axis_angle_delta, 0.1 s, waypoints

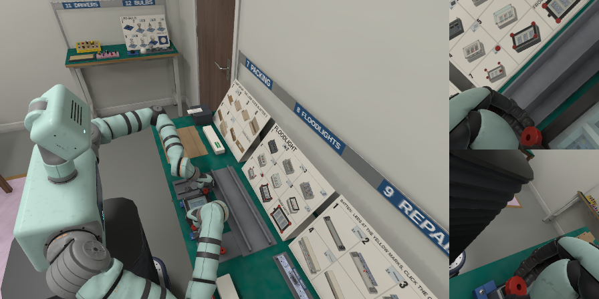R 380 -74 60, 0 -1 -100, -41 91 -1, 19, tips 12 23 104, 17 54 105, 3 54 105. L 477 76 60, -2 -1 -100, -100 -7 2, 21, tips 13 -22 105, 18 -56 106, 3 -56 106. Base. Camera 268 -573 920, 30 68 -67, 93 -38 4

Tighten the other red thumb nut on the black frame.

right position: -0.1 0.1 0.0; rotation: 0.01 -0.02 -1.00 26.5; gripper: 0.5; thumb: 0.2 1.0 -0.3; index: -0.1 -0.6 -0.2; middle: 0.0 -0.2 -0.1
left position: 0.1 0.0 0.0; rotation: 0.08 -0.06 0.99 14.5; gripper: 0.5; thumb: 0.1 -0.9 -0.2; index: 0.0 0.5 -0.2; middle: 0.0 0.3 -0.2
base: 0.1 -0.1 0.0
